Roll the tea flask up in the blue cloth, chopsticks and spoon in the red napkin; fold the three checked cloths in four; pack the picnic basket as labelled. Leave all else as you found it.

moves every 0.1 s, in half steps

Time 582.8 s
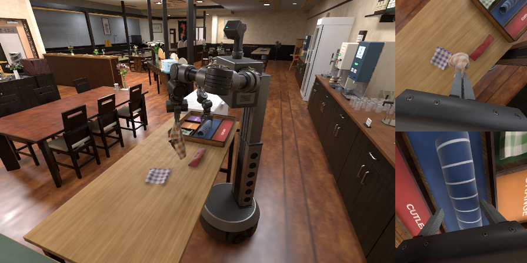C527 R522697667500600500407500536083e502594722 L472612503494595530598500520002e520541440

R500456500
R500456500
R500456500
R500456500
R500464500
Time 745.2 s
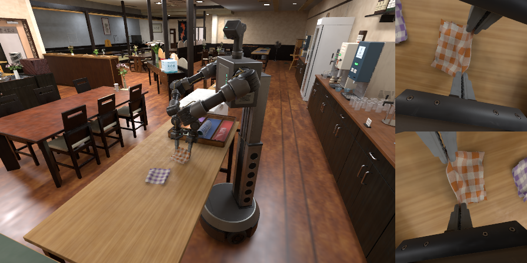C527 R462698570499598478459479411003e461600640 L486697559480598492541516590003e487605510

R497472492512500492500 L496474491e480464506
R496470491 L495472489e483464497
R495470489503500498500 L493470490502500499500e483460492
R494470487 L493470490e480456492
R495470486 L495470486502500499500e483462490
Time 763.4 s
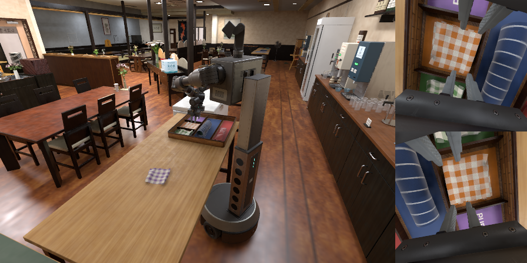C527 R500690699486599492407489534024e563594719 L492690675494599515593511466024e465588623

R488460496500508500500 L483460500499508498500
R479468487499514498503 L472470497497514499500
R470478477496524498500e470490489 L455478494497524499500
R463486470496530498500 L444486489497532499500
R460488467496534498500 L436488491496534498500e466470482
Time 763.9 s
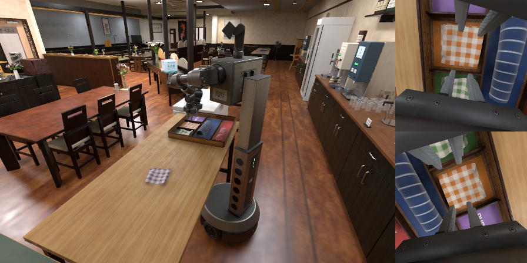C527 R494683696486599493413491549027e558590718 L483683674497599514587510451028e457581620

R459488468497534499500 L439488493496534498500e474468486
R461490468497536499500 L438488494494536499504
R461490468496536498504 L438488494496536501500
R459490468496536498500 L438488494497536499500
R460490469497534499505 L437488492496534498500
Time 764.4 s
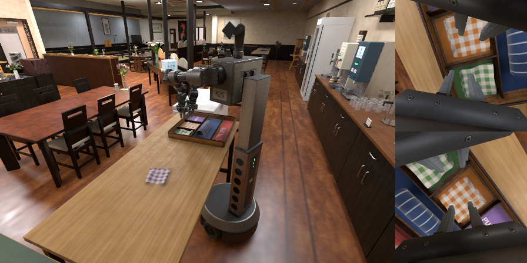C527 R483679686485599494435494576032e548592710 L466679672503599510564506424032e452574617

R460488467497534499500 L437490489494534499500
R461488468496534498500 L438488491497534499500
R460488469496536498500 L439490493497534499500
R461488471497536499500 L438490494496536501505e497504495
R461488471497534499505 L439490493494536499500e501510497
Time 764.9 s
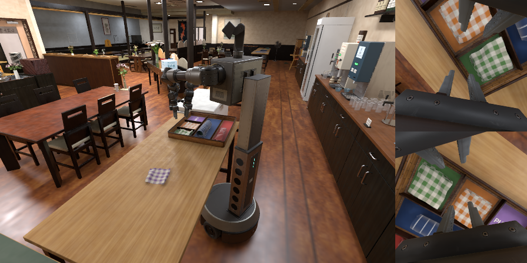C527 R473676678485599496462498592036e539592700 L449677670506600505538502407032e449571615

R462490473497534499500 L440490490494534499500e502510499
R469492475497528499500 L451492492497528499500e504504502
R478492481497520499500 L466494496498520501497e505504504
R489496491 L483496500498510501500
R498500497500504500500 L496498501
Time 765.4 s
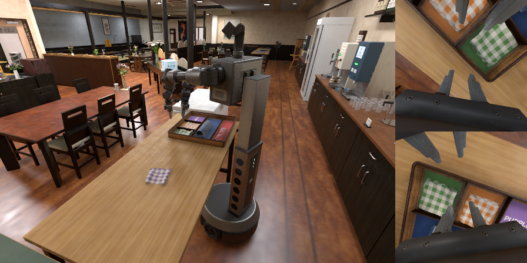C527 R467675674485599497480500598037e533592693 L440675668507600501520500402034e450573616

R500498500500502500503
R500498500500500500500 L500500500500500500500
hold
R500500500500500500495
hold
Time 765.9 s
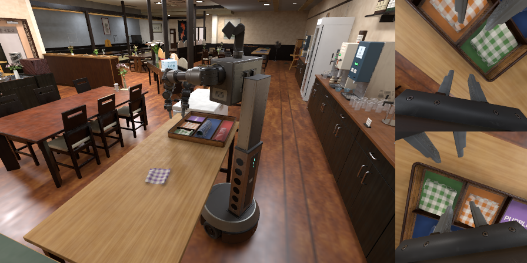C527 R467675674485599497480500598035e533591692 L440675668507600501520500402034e450573616

hold
hold
hold
hold
B500500504
B500500512
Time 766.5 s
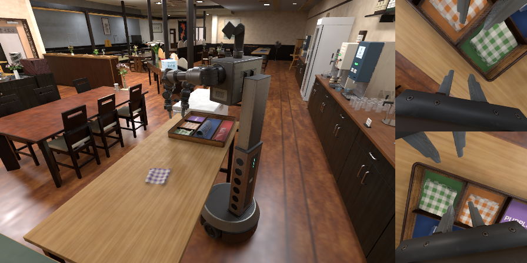C527 R467675673485599497480500598034e533592692 L440675668507600501520500402034e450573615

B500500521
R498500497 B500500529
L499500496 B500500537
L499500496 B500500545
R501498497 B500500552
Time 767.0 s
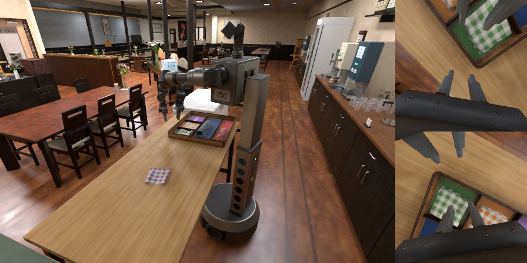C527 R455675657486599495466500594034e520592686 L429675648507600502534500406034e447573600

R501498497 L499498498 B500500557
B500500564
R499500498 B500500570
R498500497501498502500 L501500497 B500500573
L501500497 B500500576
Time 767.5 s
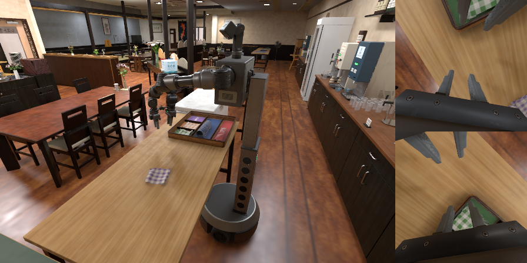C527 R441675624487599491443500582034e497591670 L418675609506600504557500418034e447573568

R502500499500500500500 B500500579
B500500582
B500500582
L502500499 B500500582
B500500583
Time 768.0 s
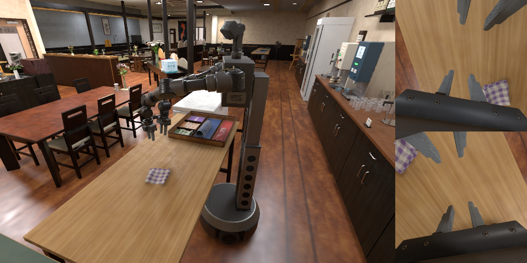C527 R435675581491599488421500561034e475592642 L418675559505600505579500439034e458573530

B500500581
B500500578
B500500574
R501498502 B500500570
B500500566
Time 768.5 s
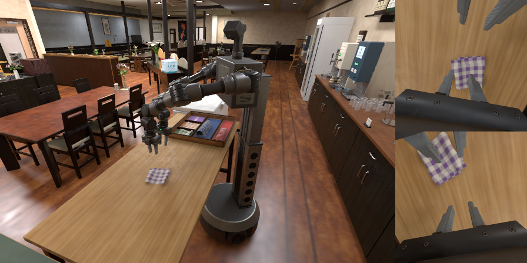C527 R442675542494599486407500536034e463592611 L432675516503600507593500463034e479573499

B500500560
B500500553
R499500503 L499498503 B500500546
B500500538
B500500531
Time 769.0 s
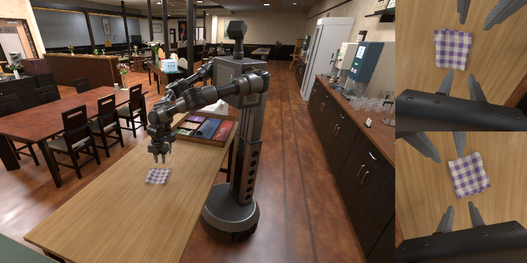C527 R452675519497599485402500519034e460592589 L446675492501600507598500481034e497573482

B500500523
L499500503 B500500515
R498500504 L498500504
hold
hold
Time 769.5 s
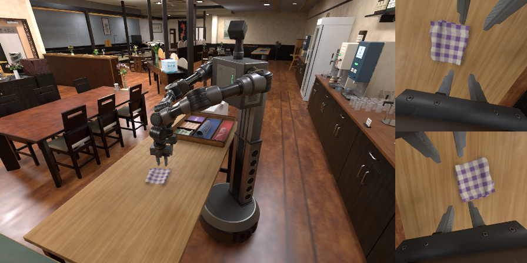C527 R454675515497599485401500516034e460592584 L450675488501600507599500484034e502573479

R500498500
hold
hold
R502500499
L500500500
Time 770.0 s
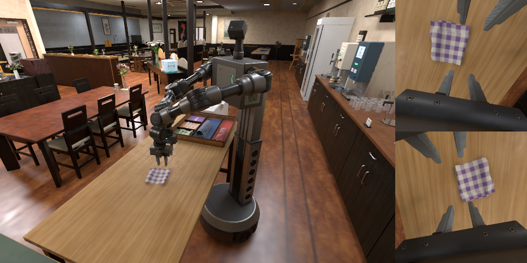C527 R454675515498599485401500516034e460592584 L450675488501600507599500484034e502573479

hold
hold
hold
R500504500 L500504500
R500516500e500516500 L500516500e500516500
R500532500e500534500 L500532500e500532500
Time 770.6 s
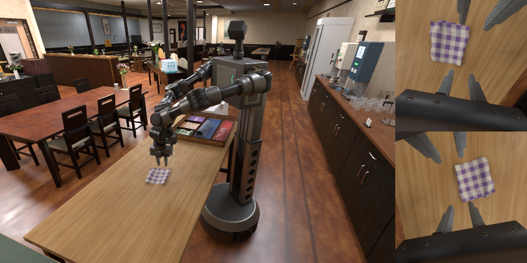C527 R454676515497599485401500516034e460593584 L450676488501600507599500484034e502574479

R500548500e500546500 L500546500e500546500
R500552500e502548499 L499552498e501550502
R500552500e502548499 L500552500e499552503
R500540500e498544501 L500540500e500542500
R501526502e497532502 L501526502e501528494
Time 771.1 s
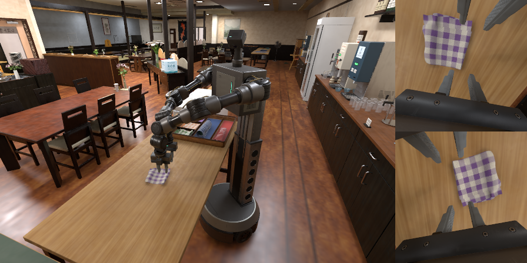C527 R454689515498599485401500516034e460605584 L449689488501600507599500484034e502586479

hold
R500500500
hold
hold
hold
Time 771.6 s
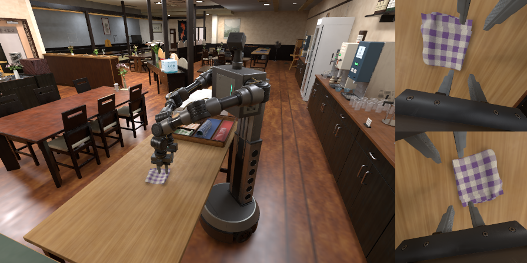C527 R454690515498599485401500516034e460606584 L450690488501600507599500484034e502588479

hold
Le503512498
Le505526497
L500500500e508532497
Le507532500
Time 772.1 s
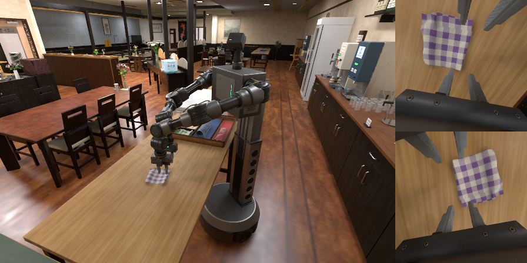C527 R454690515498599485401500516034e460607584 L449690488501600507599500484034e503592478

Le507532503
Le507530503
Le506530505
Le504528507
Le506526508
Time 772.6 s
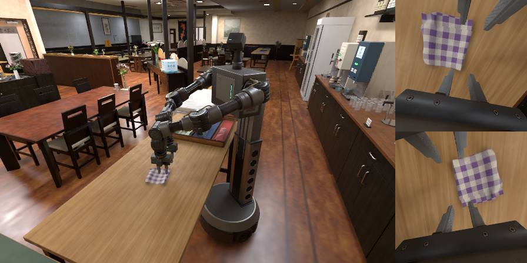C527 R454690515498599485401500516034e460607584 L449690488501600507599500484034e505599479

Le506524508
Le506522508
Le504522507
Le504522507
hold
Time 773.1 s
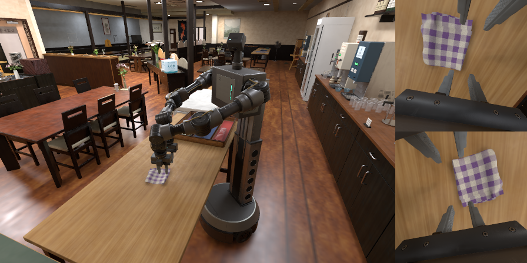C527 R454690515498599485401500516034e460607584 L450690488501600507599500484034e506605481

Le506518505
Le507522507
R498502501 L501504502
R494510502 L495510503
R485522503502500499500 L487520506
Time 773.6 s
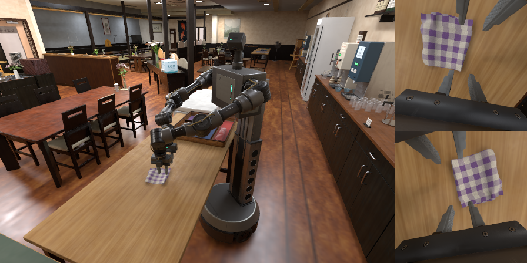C527 R453691515498599485401500516034e460607584 L449692488501600507599500484034e506608483

R478532503 L480530509501498502500e477486547
R473538504503500501500 L472532509e473480557
R473540504503500501500 L474536508501500502500e483490543
R478538503503498501500 L483538511e498510518
R482534502 L486536507500500500500e511532502
